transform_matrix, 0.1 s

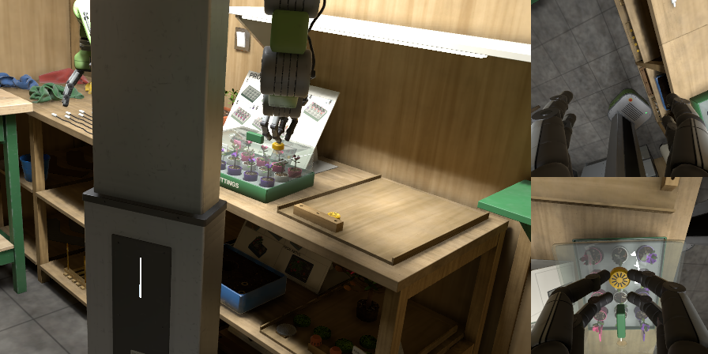R 485 -72 1002, 0 0 -100, -94 35 0, 22, tips 18 -20 145, 18 18 145, -18 18 145, -18 -18 145. L 333 461 1061, 0 0 -100, 64 -77 0, 126, tips 18 74 147, 18 -74 147, -18 -74 147, -18 74 147. Base. Camera -1144 -560 1473, 90 29 -33, 33 -94 8
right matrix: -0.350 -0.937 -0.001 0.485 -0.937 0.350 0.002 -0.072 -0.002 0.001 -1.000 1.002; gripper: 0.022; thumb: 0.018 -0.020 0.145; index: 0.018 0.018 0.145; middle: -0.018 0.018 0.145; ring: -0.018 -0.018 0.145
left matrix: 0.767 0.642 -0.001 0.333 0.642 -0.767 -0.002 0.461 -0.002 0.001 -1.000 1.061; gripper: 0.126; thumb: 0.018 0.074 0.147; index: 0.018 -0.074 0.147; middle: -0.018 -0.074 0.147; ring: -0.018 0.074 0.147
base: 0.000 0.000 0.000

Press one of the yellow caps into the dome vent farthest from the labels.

right matrix: -0.350 -0.937 -0.001 0.486 -0.937 0.350 0.003 -0.067 -0.003 0.002 -1.000 1.002; gripper: 0.021; thumb: 0.018 -0.019 0.147; index: 0.018 0.017 0.147; middle: -0.018 0.017 0.147; ring: -0.018 -0.016 0.147
left matrix: 0.767 0.642 -0.002 0.333 0.642 -0.767 -0.001 0.461 -0.002 0.000 -1.000 1.061
